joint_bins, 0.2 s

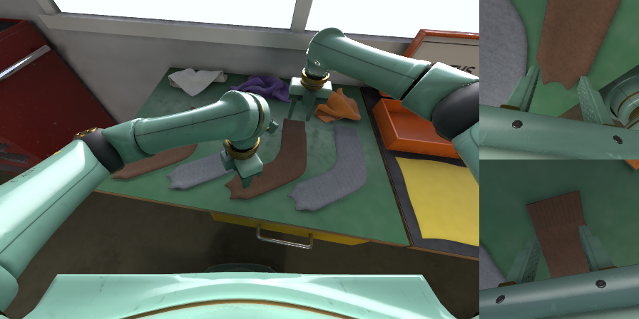R joints 92 29 -86 69 116 -105 85, 613 -202 865, 0 0 -100, -20 -98 0, 50. L joints 73 11 -74 110 119 -137 78, 388 -4 863, -1 0 -100, -91 -42 0, 50. Torso joints 258. Base. Head 0 57. Camera 170 0 1279, 54 0 -84, 0 -100 0

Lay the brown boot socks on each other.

127 127 128 126 127 129 127 116 127 127 128 127 127 127 123 116 128 128 128 128 128 128
